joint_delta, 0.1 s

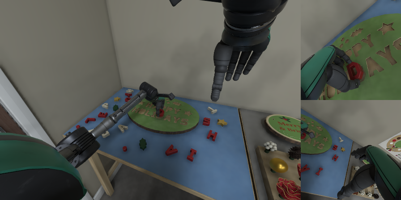R joints 119 14 -78 99 -101 100 -98, 426 67 381, 0 0 -100, 100 0 0, 96, tips 15 -12 123, 21 106 124, 4 106 125, -13 107 122, -28 104 102. L joints 41 37 -23 80 31 -69 22, 625 342 55, 1 0 -100, -99 -16 -1, 29, tips 15 -16 125, 15 -75 125, 6 -45 62, -10 -43 56, -22 -41 51. Torso joints 286. Base. Head 33 29. Camera 113 50 521, 69 48 -55, 55 -84 -5

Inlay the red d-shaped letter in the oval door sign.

L493498501490502517494485t501482497i502518497m500500500r500500500l500500500 B500500500
